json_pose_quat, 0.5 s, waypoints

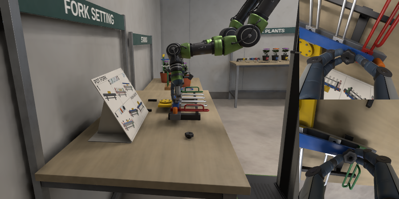R 601 -106 111, 7 -16 -98, 44 -88 18, 26, tips 0 -22 144, 12 21 146, -12 21 146. L 598 234 111, 4 -18 -98, -26 95 -18, 27, tips 0 22 145, 12 -22 146, -12 -22 146. Base. Camera 534 1370 396, 17 -96 -24, -99 -17 -4
{"right": {"position": [0.601, -0.106, 0.111], "rotation": [0.088, 0.969, 0.229, 0.016], "gripper": 0.026, "thumb": [0.000, -0.022, 0.144], "index": [0.012, 0.021, 0.146], "middle": [-0.012, 0.021, 0.146]}, "left": {"position": [0.598, 0.234, 0.111], "rotation": [0.008, -0.130, 0.987, -0.092], "gripper": 0.027, "thumb": [0.000, 0.022, 0.145], "index": [0.012, -0.022, 0.146], "middle": [-0.012, -0.022, 0.146]}, "base": [0.000, 0.000, 0.000]}

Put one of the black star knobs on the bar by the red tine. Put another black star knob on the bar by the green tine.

{"right": {"position": [0.606, -0.106, 0.110], "rotation": [0.081, 0.917, -0.390, -0.035], "gripper": 0.011, "thumb": [0.000, -0.007, 0.139], "index": [0.012, 0.007, 0.141], "middle": [-0.012, 0.009, 0.142]}, "left": {"position": [0.602, 0.233, 0.111], "rotation": [-0.041, 0.476, 0.875, -0.077], "gripper": 0.011, "thumb": [0.000, 0.010, 0.141], "index": [0.012, -0.012, 0.144], "middle": [-0.012, -0.011, 0.143]}}
